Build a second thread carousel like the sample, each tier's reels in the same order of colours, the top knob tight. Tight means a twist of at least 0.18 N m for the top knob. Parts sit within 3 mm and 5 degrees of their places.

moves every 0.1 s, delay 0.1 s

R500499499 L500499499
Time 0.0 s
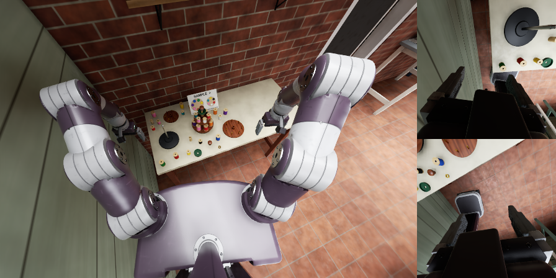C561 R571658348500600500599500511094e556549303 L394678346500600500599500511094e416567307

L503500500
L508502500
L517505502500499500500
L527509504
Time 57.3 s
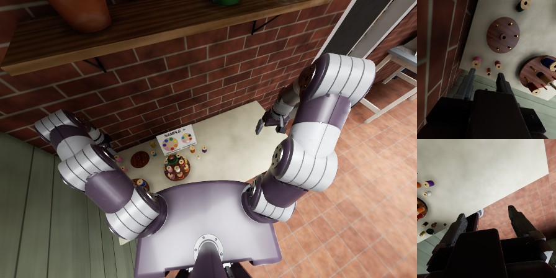C561 R571657347500600500599500511094e556549303 L357695337500600500563500422049e394589303

L510503506
L518508513500499500500
L527511519
L535515524500498500500
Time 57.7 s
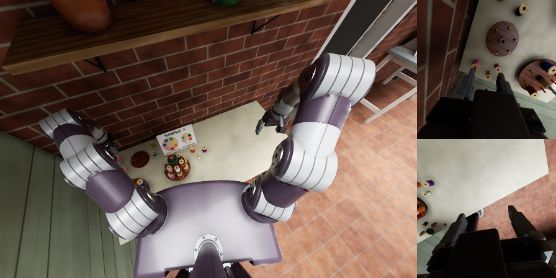C561 R571657348500600500599500511094e556549303 L362698342500600500564500423049e397591308

L539519528
L543522530500498500500
L544522531501498500500
L543521531501498500500
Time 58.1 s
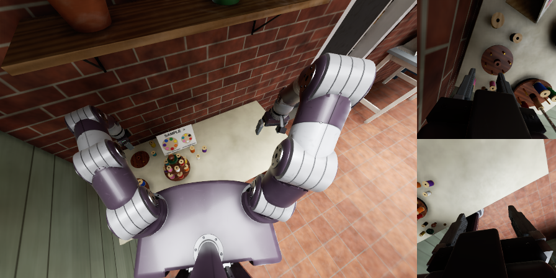C561 R571657348500600500599500511094e556549303 L381708356499600500566500425049e407599317

L540520530
L533518525501499500500
L526517519501499500500
L515515510
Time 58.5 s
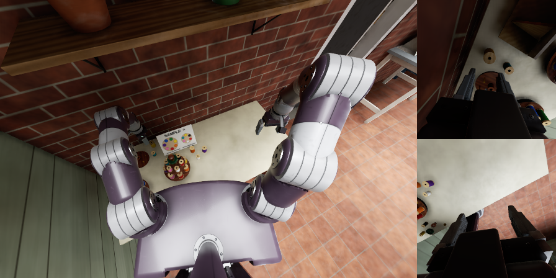C561 R571657347500600500599500511094e555549303 L394716366499600500568500426049e416608323

L506512503
L501506500
hold
hold
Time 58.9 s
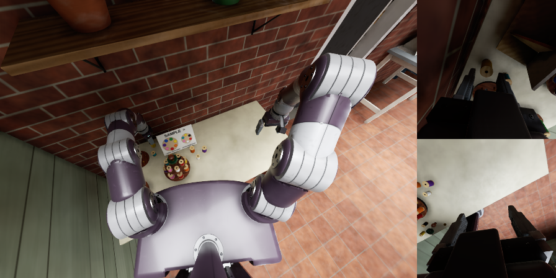C561 R571657347500600500599500511094e556549303 L397720368499600500568501426049e417612324

hold
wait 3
L499499499
hold
hold
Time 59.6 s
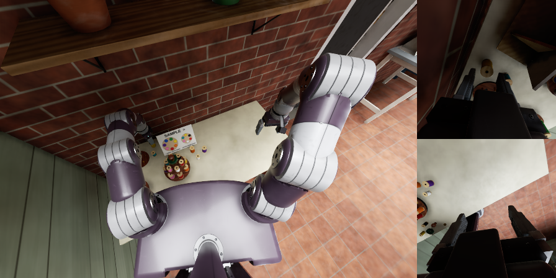C561 R571657347500600500599500511094e555549303 L397720368499600500568501426049e416612324

hold
L500503498
L500508498
L499514498
L499518499
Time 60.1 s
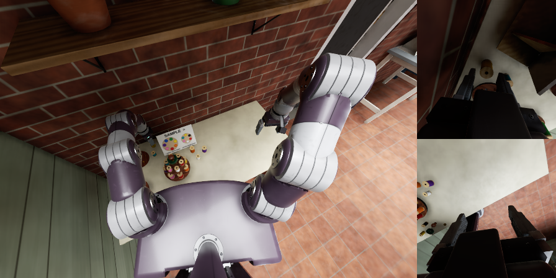C561 R571657347500600500599500511094e555549303 L397725368500600500568500426049e416616324

L500517498
L500511497
L500505498
hold
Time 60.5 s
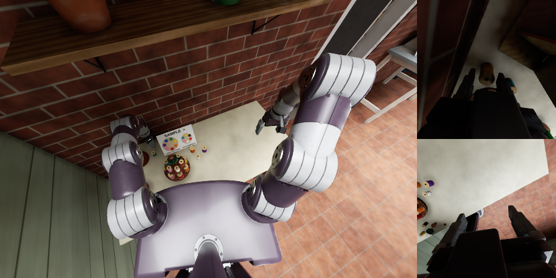C561 R571657347500600500599500511094e555549303 L397729367500600500568501426049e416621324

hold
L500498499500500500481
L500499499
hold
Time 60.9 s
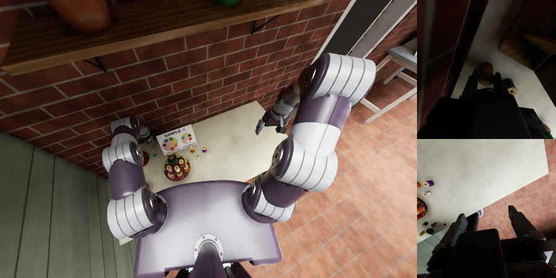C561 R571657347500600500599500511094e555549303 L396729368500600500568500426032e416621324

hold
L501499499500500500490
L501499499500500500490
L501499499500500500490
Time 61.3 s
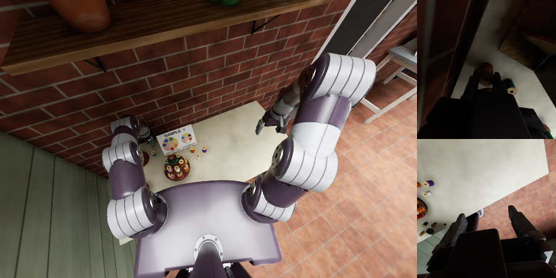C561 R571657347500600500599500511094e555549303 L397729368499600500568500426032e416621324

L500494499
L500486499
L500476499
L501470498
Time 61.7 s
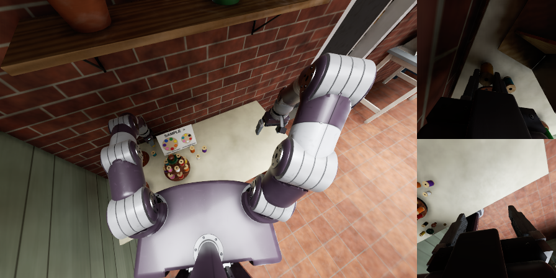C561 R571657347500600500599500511094e556549303 L397722368499600501568501427032e416615324

L501473498
L501480499
L500490499
L500496499
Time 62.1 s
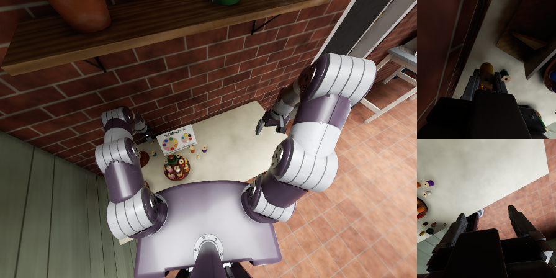C561 R571657347500600500599500511094e555549303 L397716367500600500568500426032e416607324

hold
hold
L502497494501498500500
L504495487501497500500
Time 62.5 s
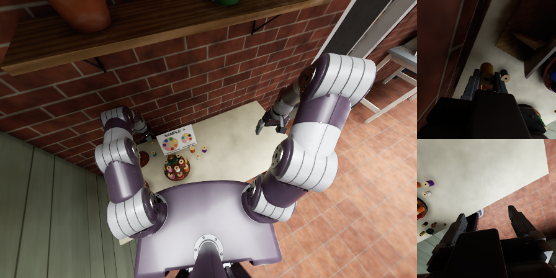C561 R571657347500600500599500511094e556549303 L397716367500600501569501427032e416606323

L506493477500494500500
L509490467499491500500
L511487456499489499500
L513485449500487499500
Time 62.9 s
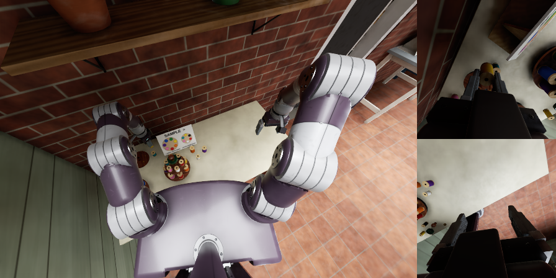C561 R571657347500600500599500511094e555549303 L401711351500600501578501438032e416595320

L514485446499486499500
L513484445499486500500
L509485445499485500500
L505487443499485499500
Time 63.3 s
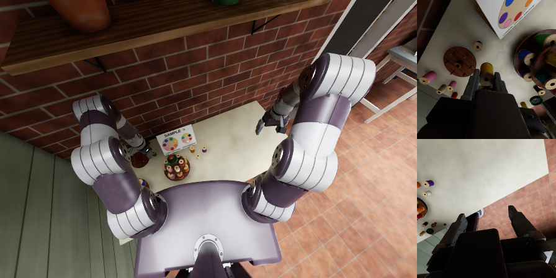C561 R570657348500600500599500511094e555549303 L406705328499600501590501456032e416581311

L501490442499485499500
Re500501500 L498492441499485500500e482486479
L494494440499485500500
L491497440499485499500
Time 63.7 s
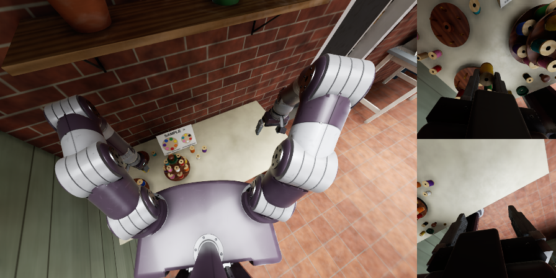C561 R570658348500600500599500511094e555549303 L405702303500600501597501477032e409575301

L489499441499485499500
L487500444499486500500
L488500450499488501500
L489501458499489501500
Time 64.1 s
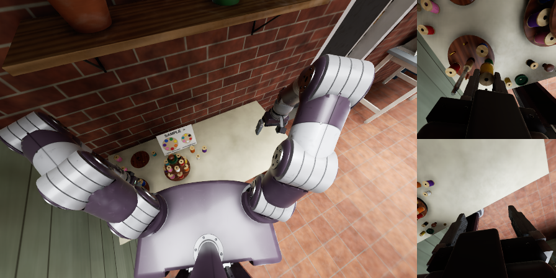C561 R571658348500600500599500511094e556549303 L400702281500600501600500496032e397575285

L491505468499492501500
L494510478499494500500
L497513488
L499513494
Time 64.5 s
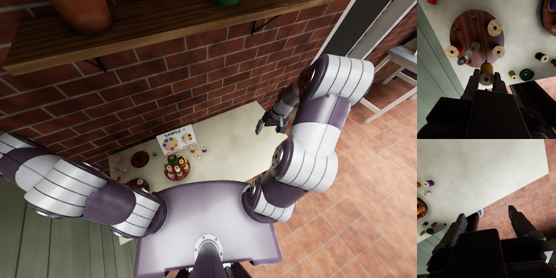C561 R571658348500600500599500511094e556549303 L398707273500600501600499503032e391579276

L500507498
L500502499
hold
hold
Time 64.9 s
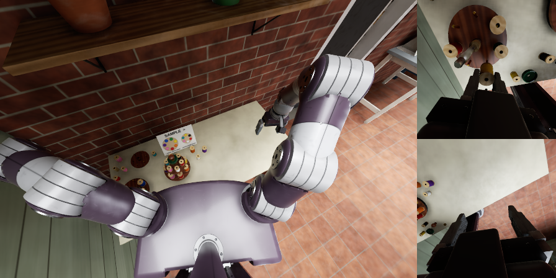C561 R571658348500600500599500511094e555549303 L398708273500600500600500504032e390581276

L501507500
L500514501
L500513501
L500507499
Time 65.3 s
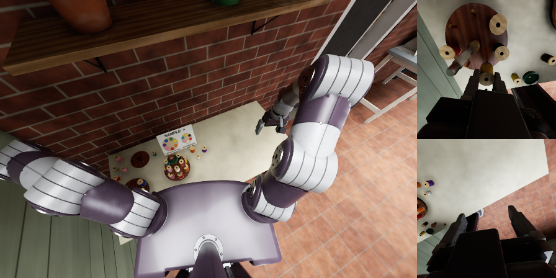C561 R571658348500600500599500511094e556549303 L398713273500600500600500503032e388586277

L501504498
L501504498
L500502499
hold
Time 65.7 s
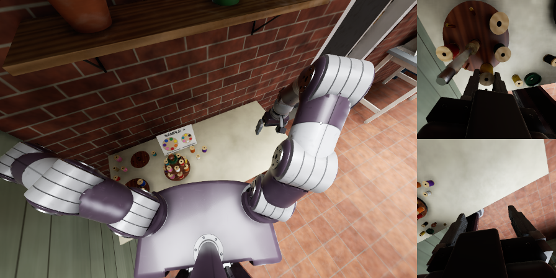C561 R571658348500600500599500511094e555549303 L398714273500600500600500504032e387588277

hold
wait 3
L501500499
hold
hold
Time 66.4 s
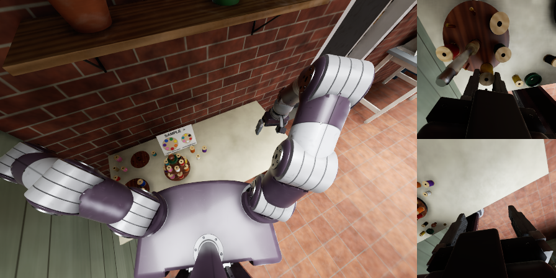C561 R571658348500600500599500511094e556549303 L398714273500600500600500503032e387588277

L501499500
hold
L501500499
L500504499
L500509499
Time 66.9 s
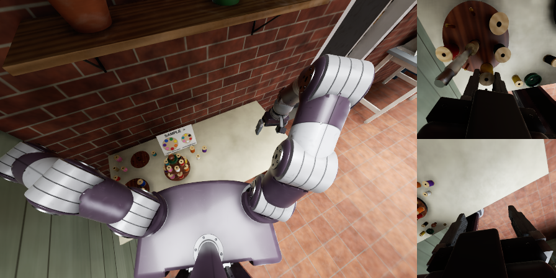C561 R571658348500600500599500511094e555549303 L398715273500600500600500503032e387589277

L500513499
L500514499
L501510499
L501505499500500501515
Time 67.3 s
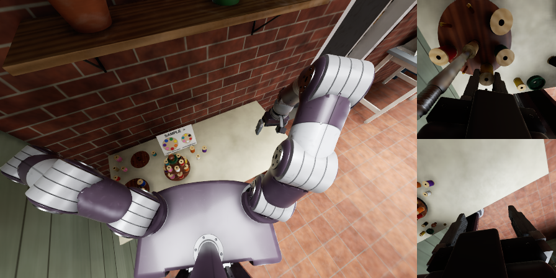C561 R571658348500600500599500511094e556549303 L398721273500600500600500504032e386595277

L501502499500500501510
L501499499
L501494500
L501488500
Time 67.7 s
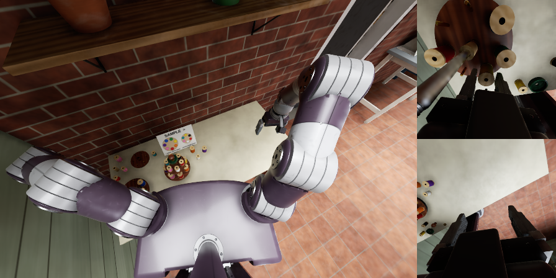C561 R571658348500600500599500511094e556549303 L398721273500600500600500504042e386595278

L503478501
L507469502500499500500
L519469506500498499500
L533474510500497499500
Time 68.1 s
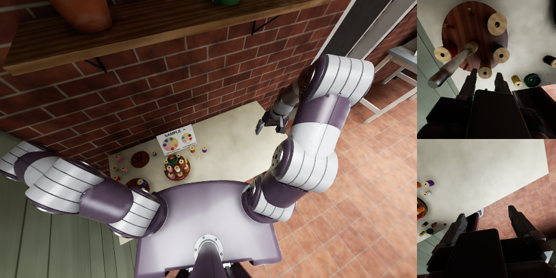C561 R571658348500600500599500511094e556549303 L400711274499600500600501505042e391583280

L544484514500497500500
L550494517501497500505
L554499519501496499500
L555500519501496499500
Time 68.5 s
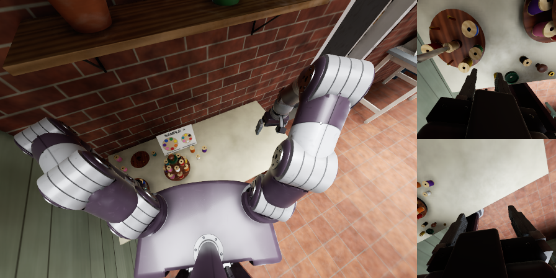C561 R570658348500600500599500511094e555549303 L419706281499600500600501509047e408582298

L555500518501496499500
L555500517501496498500
L555500518501496498500
L554500520501496498504
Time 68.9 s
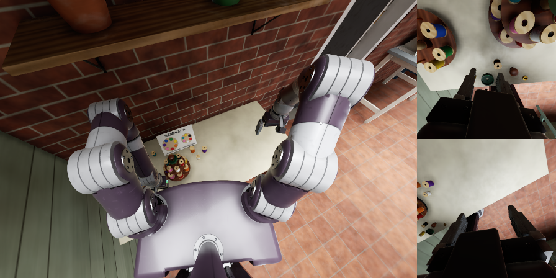C561 R570658348500600500599500511094e555549303 L441706289498600500599502516047e444582312

L551501523500496498500
L548502527500496498497
L543504533500496499500
L539506539500496499500
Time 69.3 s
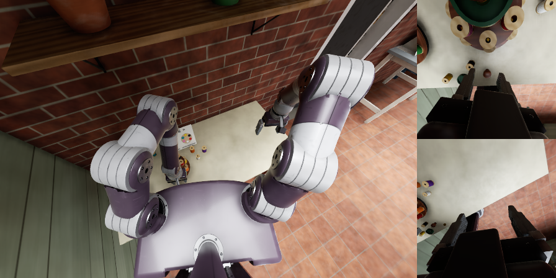C561 R570658348500600500599500511094e555549303 L464707303498600500597502522048e468580311

L534508544500495498500
L528507546501496498500
Re500501500 L518505536501497499500e507507512
Re500502500 L510503522e506505513
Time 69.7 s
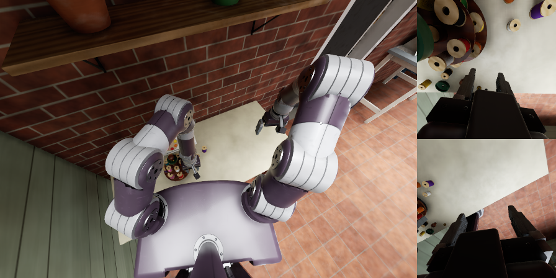C561 R570658348500600500599500511094e555549303 L476710319500600500596500527048e474583314

Re500502500 L506502515500499500500e505504512
L505502515501499500500
L505502515501498500500
L506502516
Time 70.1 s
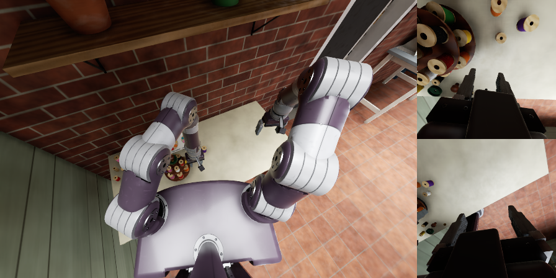C561 R570658348500600500599500511094e555550303 L479712327500600500595500530048e475585319

L506503514500499500500
L505503513500499500500
R499499499 L504502514501499500500
L503502515501499500500
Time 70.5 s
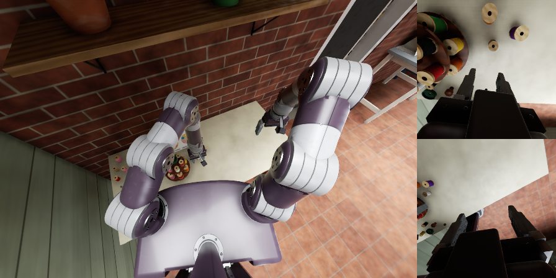C561 R570658348500600500599500511094e555550302 L481713333500600500595500531048e476587321

L503502514501499500500
L504502514500498500500
L504502515
L507503523500498500500
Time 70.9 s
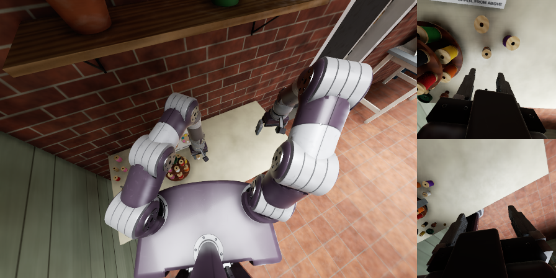C561 R570658348500600500599500511094e555550303 L483714341500600500594500533048e476590322

L512506536501497500500
L513508539501497500500
L511509534501498500500
L506510522
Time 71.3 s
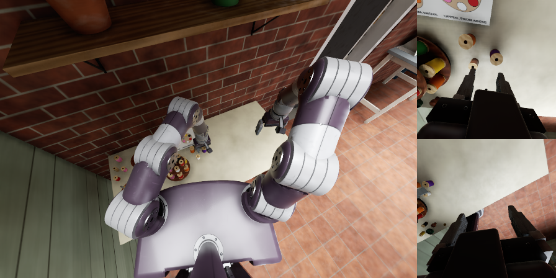C561 R570658348500600500599500511094e555550302 L488717354499600500593501537048e476599325

L502510509
L500507501
L500503499
hold
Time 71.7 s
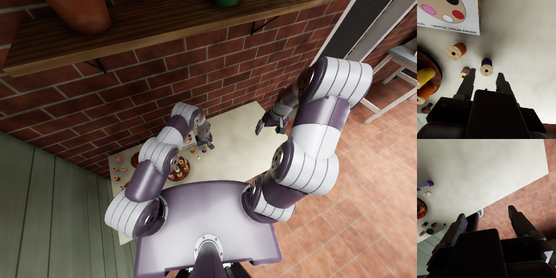C561 R570658347500600500599500511094e555550302 L489721358499600500593500537048e476603326

hold
hold
hold
L498499499
hold
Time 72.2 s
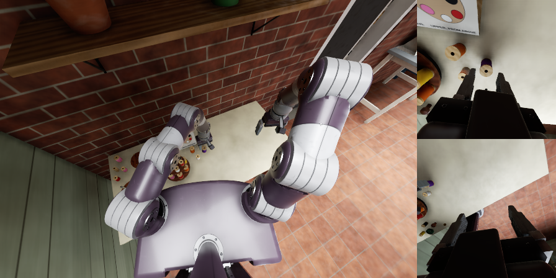C561 R570658348500600500599500511094e555550302 L489721359499600501593500537048e476603326

L498499499
hold
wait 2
L499502499
L499507499
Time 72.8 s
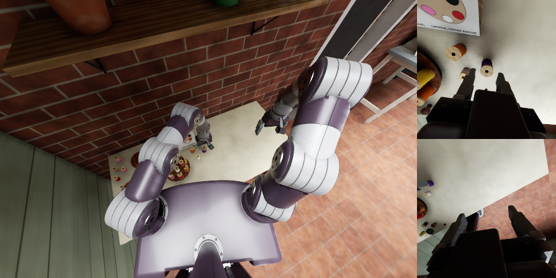C561 R570658348500600500599500511094e555550302 L489722359500600501593500537048e476604326

L499514499
L499518499
L500515500
L500510500
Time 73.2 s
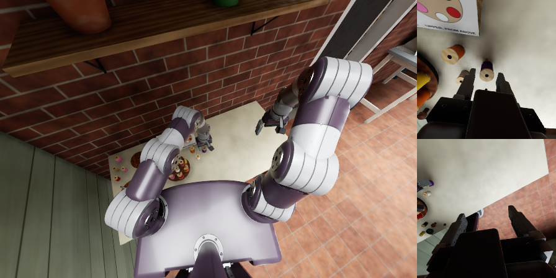C561 R570658348500600500599500511094e555550302 L489728359499600500593500537048e476610326

hold
hold
hold
L499499499500499500482
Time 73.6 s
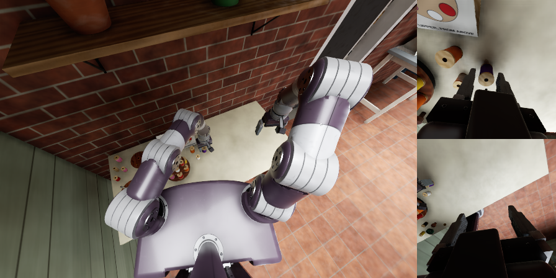C561 R570658348500600500599500511094e555550302 L489730359499600501593500537048e476612326

hold
hold
hold
L499499499500500500490
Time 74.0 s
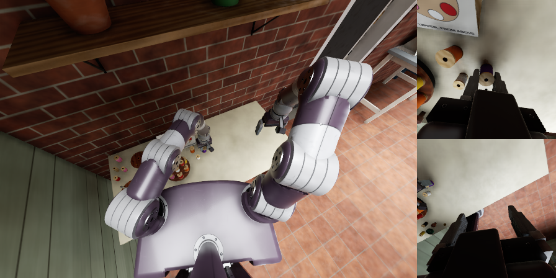C561 R570658348500600500599500511094e555550302 L489730359499600500592500538032e476612326

L499500499500500500490
L499499499500500499490
L499494499
L499486499
